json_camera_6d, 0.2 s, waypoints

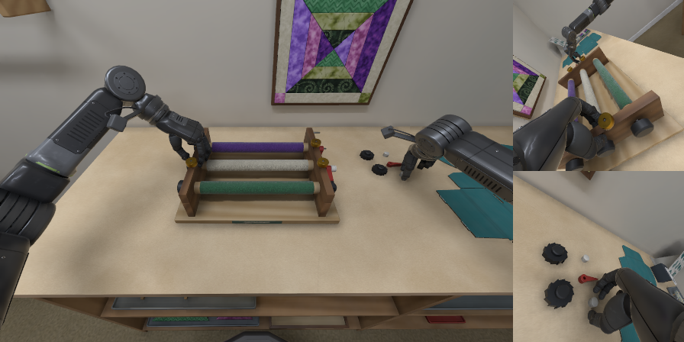R 481 5 625, 10 76 64, 59 -56 58, 29, tips 15 26 124, 24 73 126, 6 68 125, -10 40 66, -22 40 59. L -170 -29 535, 1 71 70, -100 2 -1, 11, tips 15 -35 123, 25 -61 126, 7 -62 125, -10 -43 56, -22 -42 50. Base. Head 0 36. Camera 462, 0 -71 -70
{"right": {"position": [0.481, 0.005, 0.625], "rotation": [-0.801, -0.325, 0.503, 0.591, -0.565, 0.575], "gripper": 0.029, "thumb": [0.015, 0.026, 0.124], "index": [0.024, 0.073, 0.126], "middle": [0.006, 0.068, 0.125], "ring": [-0.010, 0.040, 0.066], "little": [-0.022, 0.040, 0.059]}, "left": {"position": [-0.170, -0.029, 0.535], "rotation": [0.022, 0.703, -0.711, -1.000, 0.021, -0.010], "gripper": 0.011, "thumb": [0.015, -0.035, 0.123], "index": [0.025, -0.061, 0.126], "middle": [0.007, -0.062, 0.125], "ring": [-0.010, -0.043, 0.056], "little": [-0.022, -0.042, 0.050]}, "base": [0.000, 0.000, 0.000], "head": [-0.001, 0.634]}

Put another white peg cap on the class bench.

{"right": {"position": [0.465, -0.016, 0.605], "rotation": [-0.823, -0.383, 0.419, 0.567, -0.547, 0.616], "gripper": 0.031, "thumb": [0.015, 0.025, 0.124], "index": [0.024, 0.072, 0.126], "middle": [0.006, 0.068, 0.126], "ring": [-0.010, 0.040, 0.066], "little": [-0.021, 0.040, 0.059]}, "left": {"position": [-0.172, -0.029, 0.535], "rotation": [0.020, 0.703, -0.710, -1.000, 0.018, -0.010], "gripper": 0.000, "thumb": [0.020, -0.069, 0.106], "index": [0.020, -0.036, 0.115], "middle": [0.006, -0.046, 0.118], "ring": [-0.010, -0.043, 0.056], "little": [-0.022, -0.042, 0.050]}, "base": [0.000, 0.000, 0.000], "head": [-0.001, 0.634]}
